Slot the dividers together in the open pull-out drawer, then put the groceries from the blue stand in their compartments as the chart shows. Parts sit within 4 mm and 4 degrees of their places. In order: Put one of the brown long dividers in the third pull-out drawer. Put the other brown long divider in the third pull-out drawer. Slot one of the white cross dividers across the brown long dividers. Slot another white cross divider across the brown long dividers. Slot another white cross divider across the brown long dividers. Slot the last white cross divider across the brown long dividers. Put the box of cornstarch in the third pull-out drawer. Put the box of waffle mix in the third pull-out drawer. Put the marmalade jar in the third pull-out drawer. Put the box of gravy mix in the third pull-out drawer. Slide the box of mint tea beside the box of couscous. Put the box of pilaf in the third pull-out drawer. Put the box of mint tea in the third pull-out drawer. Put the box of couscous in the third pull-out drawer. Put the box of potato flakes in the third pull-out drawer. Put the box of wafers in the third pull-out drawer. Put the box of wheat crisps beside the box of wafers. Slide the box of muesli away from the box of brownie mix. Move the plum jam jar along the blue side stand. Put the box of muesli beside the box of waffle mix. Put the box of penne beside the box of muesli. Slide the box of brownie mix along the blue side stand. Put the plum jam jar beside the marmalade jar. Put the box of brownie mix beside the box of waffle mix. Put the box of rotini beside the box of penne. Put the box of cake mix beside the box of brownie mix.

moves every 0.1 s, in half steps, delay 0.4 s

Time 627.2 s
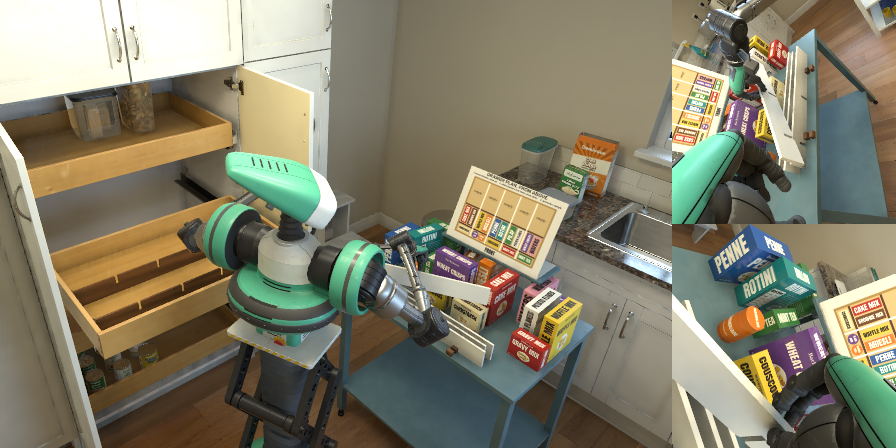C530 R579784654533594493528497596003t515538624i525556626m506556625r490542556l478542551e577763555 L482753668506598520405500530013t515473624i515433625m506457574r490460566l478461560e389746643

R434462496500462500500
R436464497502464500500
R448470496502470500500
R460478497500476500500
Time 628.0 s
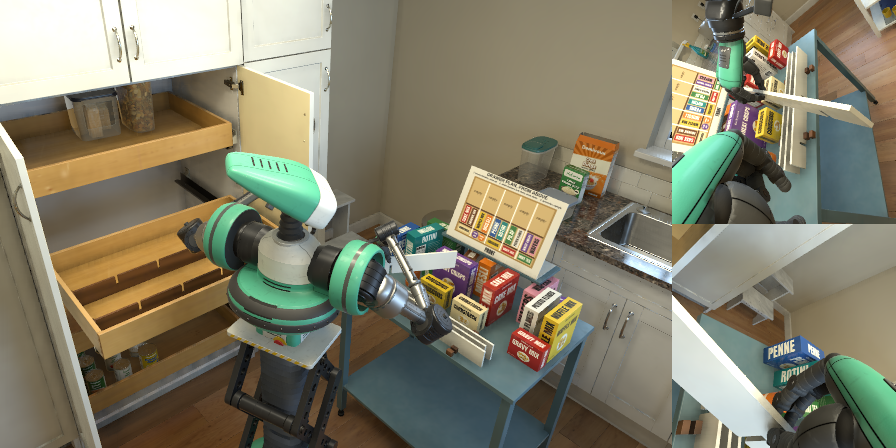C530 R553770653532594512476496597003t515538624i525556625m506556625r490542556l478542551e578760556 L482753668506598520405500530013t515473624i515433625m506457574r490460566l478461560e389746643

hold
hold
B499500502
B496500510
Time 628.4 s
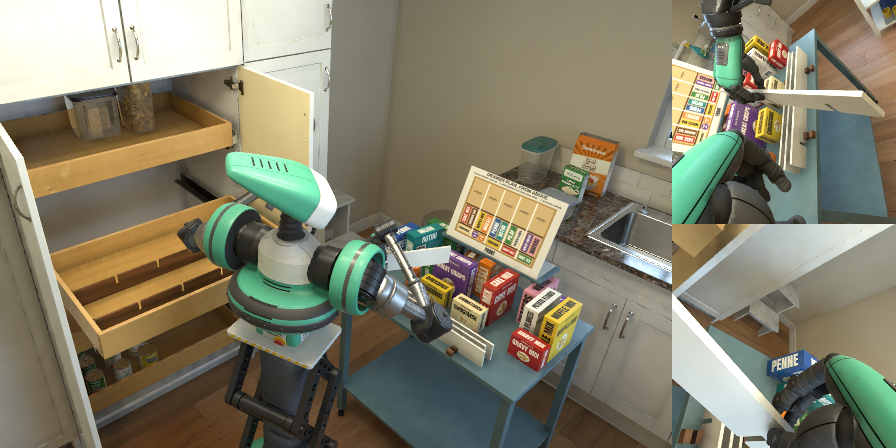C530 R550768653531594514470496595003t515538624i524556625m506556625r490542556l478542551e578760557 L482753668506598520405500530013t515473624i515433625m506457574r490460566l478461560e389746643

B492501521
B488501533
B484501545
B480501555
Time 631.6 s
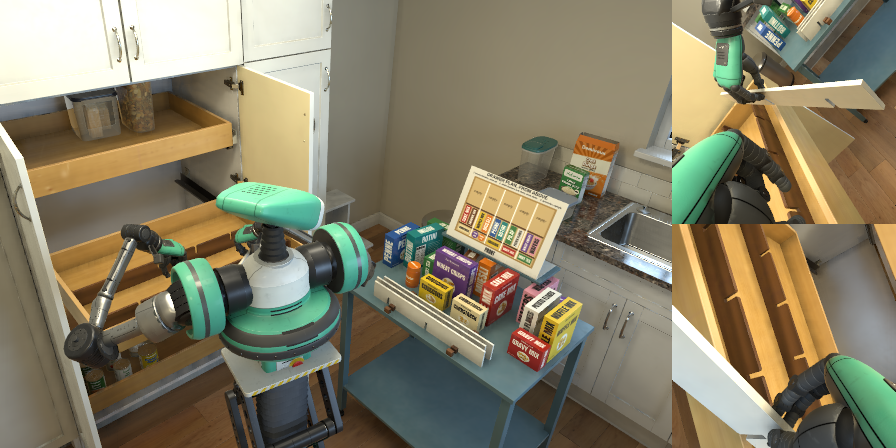C530 R428768650504594534403496523003t514538625i523555625m506556625r490543556l478542551e525760625 L380753599486598516426500433013t515473624i515433625m506457574r490460566l478461560e354746507

B538485578
B535486573
B531487566
B527489557
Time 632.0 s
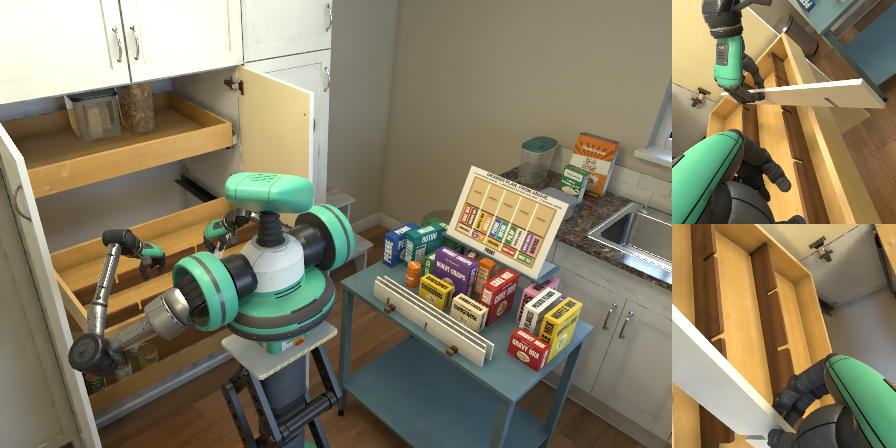C530 R399768655496594534400496500003t514538624i524555625m506556625r490543556l478542551e499760653 L364753594483598512443500418013t515473624i515433625m506457574r490460566l478461560e361746498

B522491547
B517493537
B512495525
B506497513
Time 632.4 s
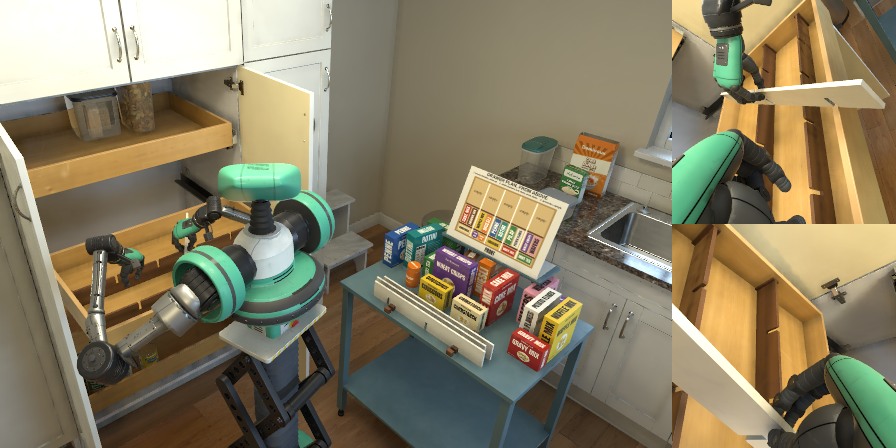C530 R373768653489594532402496479003t514538624i524555625m506556625r490543556l478542551e471760673 L351753587481598508462500408013t515473624i515433625m506457574r490460566l478461560e368746492

hold
hold
hold
hold
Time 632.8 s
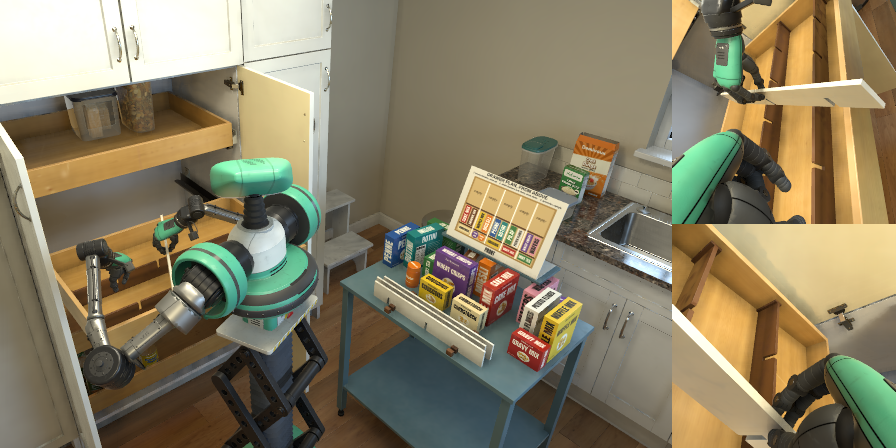C530 R359768650486594531405496469003t514538624i524555625m506556625r490543556l478542551e455760680 L345753582480598506472500404013t515473624i515433625m506457574r490460566l478461560e373746489

hold
hold
hold
hold
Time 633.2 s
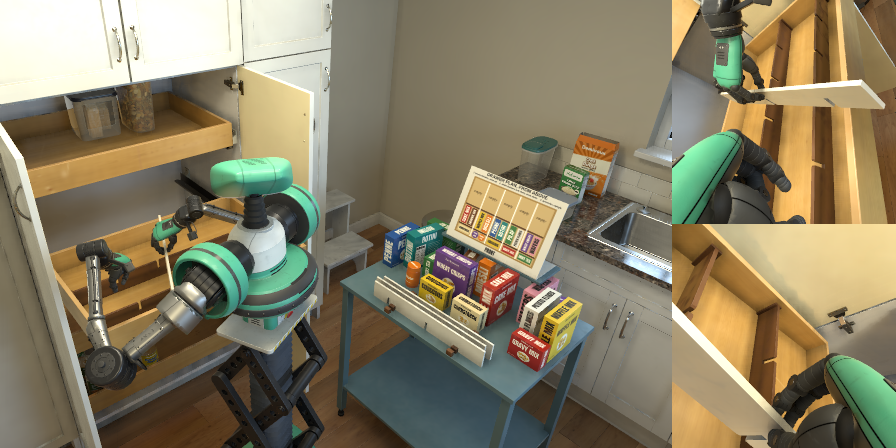C530 R359768649485594531405496468003t514538624i524555625m506556625r490543556l478542551e454760681 L346753581480598506473500404013t515473624i515433625m506457574r490460566l478461560e373746489

R474498495500494500500 L507502513500510500500t500504500i500496500
R445500490502486500500 L508508531500520500500t500510500i500490500
R417502486502478500500 L509512545500530500500t500510500
R401502484502474500500 L510514554500536500500
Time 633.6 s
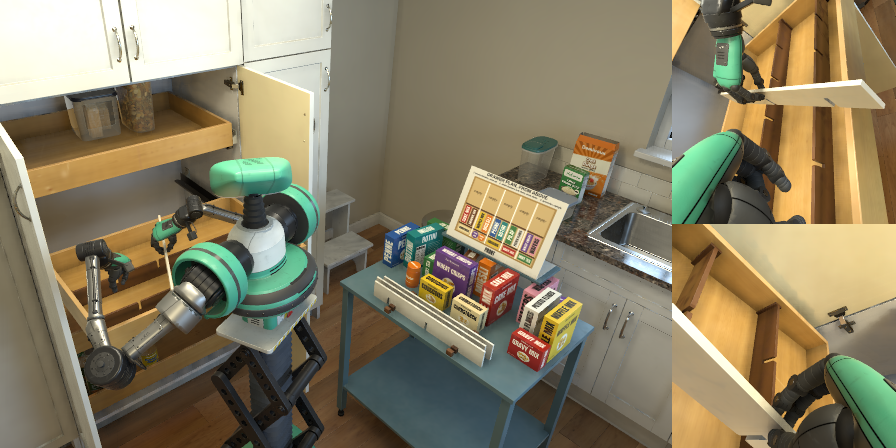C530 R359768650485594531405496468003t514538624i524555625m506556625r490543556l478542551e454760680 L345753581480598506473500404013t515473624i515433625m506457574r490460566l478461560e373746489

R395502484502474500500t502516494m500491495 L514512556502538500500
R395500482502474502500 L516512556502538500500
R399500482502474502500 L516512554500536502500i500499500
R403500483502474502500 L514512552500534502500
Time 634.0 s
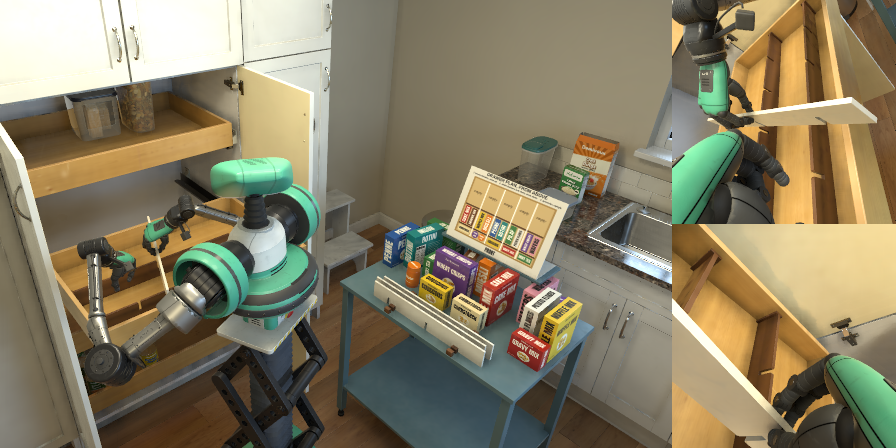C530 R347769648483594530409497458003t514538624i524555625m506556625r490543556l478542551e443758677 L347755588481598509458500409027t515482624i516424626m506457574r490460566l478461560e369749498

R421500487502478504500 L511510544502530500500
R441500489500484504500 L508508531502522500500
R469498492500490502500 L506504517500512500500
hold
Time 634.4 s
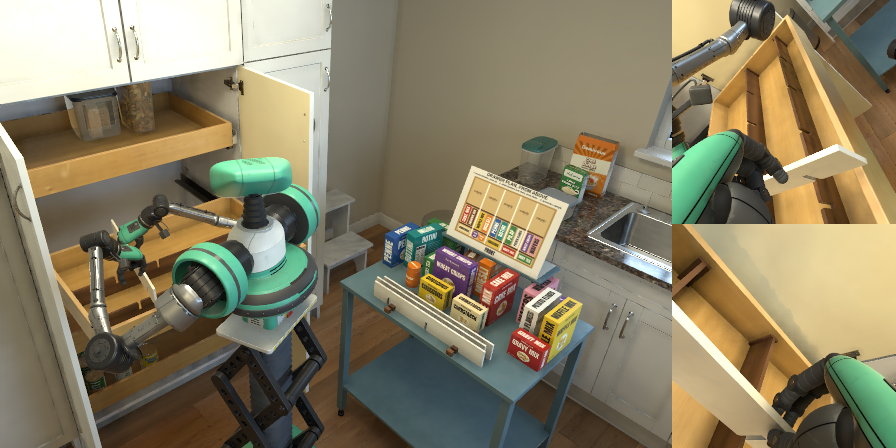C530 R328770645479594528417498444003t514538624i524555625m506556625r490543556l478542551e431754672 L350757598484598513438500422029t515484624i516423625m506457574r490460566l478461560e366751507

hold
hold
hold
hold
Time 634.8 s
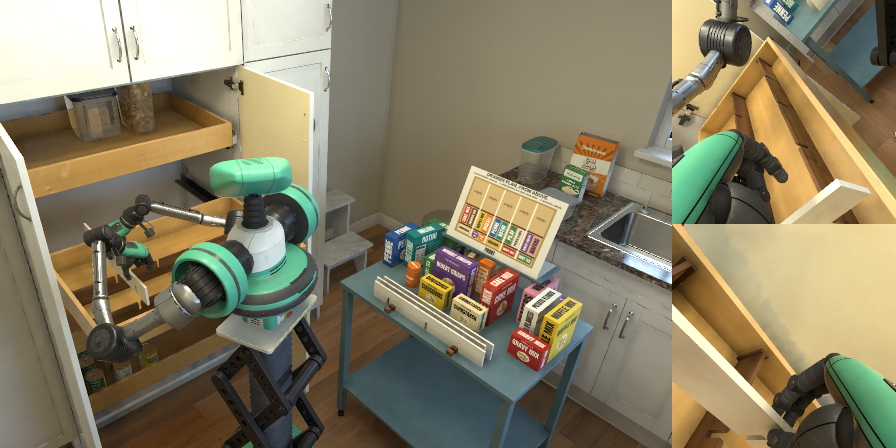C530 R315771643475593526424497435003t514538624i524555625m506556625r490543556l478542551e421749666 L352759605486598516426500433029t515484624i516423625m506457574r490460566l478461560e364751516

R495504507 L496516504
R490508515498502500500 L491532507
R490514515 L491542507
R495518509498500498500 L491542507
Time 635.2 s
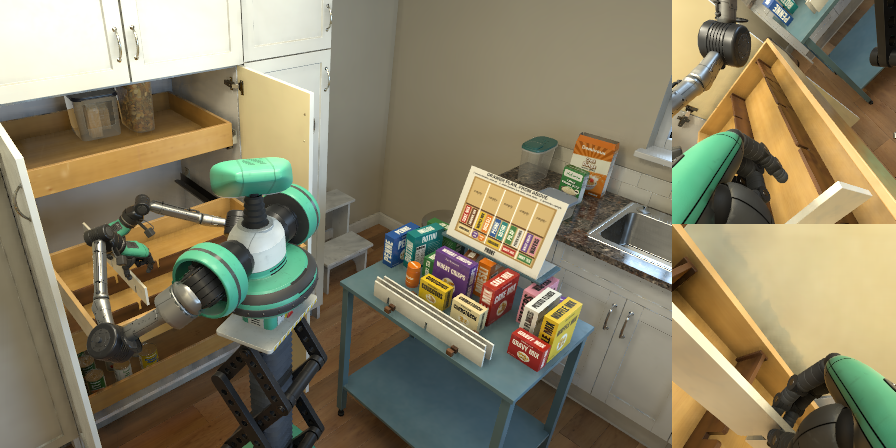C530 R315770643474593526424497435003t514538624i524555625m506556625r490543556l478542551e421749667 L352759605486598516426500433029t515484624i516423625m506457574r490460566l478461560e364751516

R498520504 L495540505
R500518500 L498536502
R500510498 L500534500
L500530500
